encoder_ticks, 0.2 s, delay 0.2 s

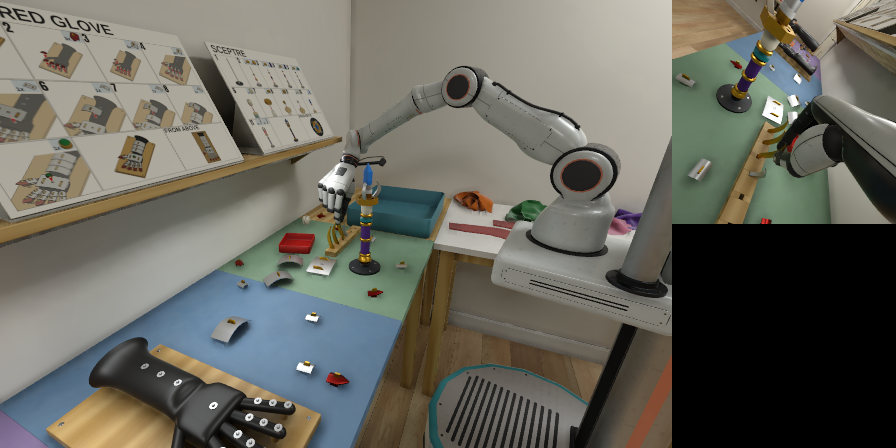R joints 7 53 68 16 87 -150, 711 69 877, 6 7 -100, -16 99 6, 0, tips 21 54 176, 23 77 178, 9 62 92, -14 58 82, -31 58 74. Torso joints 534. Base. Camera 94 922 1281, 55 -75 -37, -80 -59 0
2123,2648,2820,2235,3042,340,0,21,54,176,23,77,178,9,62,92,-14,58,82,-31,58,74,534,0,0,2048

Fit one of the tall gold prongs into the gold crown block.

2131,2446,3037,2299,2968,278,0,24,78,167,27,53,168,9,64,89,-14,61,80,-30,59,73,534,0,0,2048
